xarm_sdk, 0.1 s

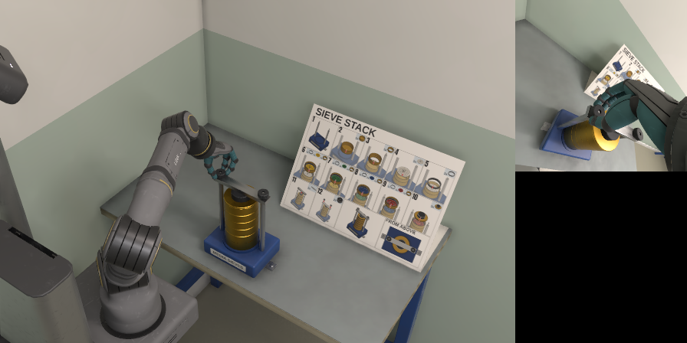R 374 -18 239, 0 0 -100, 96 -28 0, 18, tips 11 25 104, 19 54 105, 4 56 104. Base. Camera -506 -713 1207, 63 42 -65, 56 -83 1
arm.set_servo_cartesian([374.3, -18.5, 238.8, 179.9, -0.1, 73.6])
arm.set_gripper_position(186)
arm.move_thumb(11.4, 24.7, 104.1)
arm.move_index(19.4, 54.0, 105.0)
arm.move_middle(3.7, 55.9, 104.2)
base.move(0.0, 0.0, 0.0)

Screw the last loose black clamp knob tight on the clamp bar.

arm.set_servo_cartesian([374.3, -18.6, 238.8, 180.0, -0.1, 73.2])
arm.set_gripper_position(207)
arm.move_thumb(11.5, 24.0, 104.1)
arm.move_index(19.5, 54.9, 105.0)
arm.move_middle(3.7, 57.7, 104.3)
base.move(-0.1, -0.1, 0.0)
